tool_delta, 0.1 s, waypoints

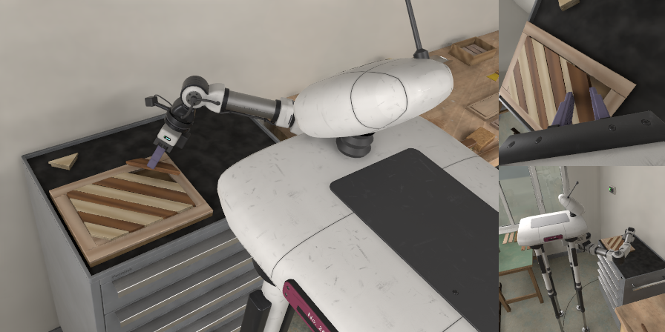R -134 907 1000, -41 90 -15, 15 23 96, 30. Base. Camera 978, 8 67 74, 99 -12 0

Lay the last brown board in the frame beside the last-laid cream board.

R501496504500501502471 B500500500
